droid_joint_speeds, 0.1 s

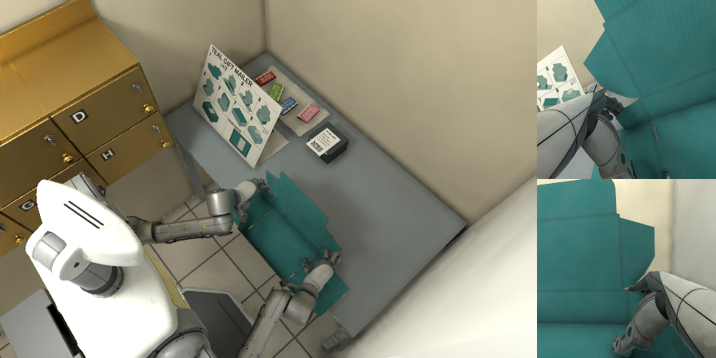R joints -11 9 -22 102 8 -18 39, 540 -121 835, 42 60 -68, 91 -22 36, 90, tips 12 11 135, 23 112 135, 6 124 134, -13 131 125. L joints -2 13 -35 114 -20 -76 55, 497 157 859, 10 -8 -99, -96 -28 -7, 104, tips 8 17 128, 25 -120 130, 7 -120 131, -11 -119 127. Torso joints 855. Base. Camera 184 -332 2146, 29 37 -89, 76 -64 -2

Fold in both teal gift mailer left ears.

[0.00, 0.00, 0.00, 0.00, 0.00, 0.00, 0.00, 0.00, 0.000, 0.000, 0.000, 0.000, 0.000, 0.000, 0.000, 0.000, 0.000, 0.000, 0.000, 0.000, -0.14, -0.01, -0.04, 0.10, -0.07, -0.02, 0.01, 0.11, -0.003, -0.084, 0.007, 0.001, 0.047, 0.008, 0.000, 0.026, 0.001, 0.000, 0.000, 0.000, 0.000, 0.000, 0.000, 0.00]
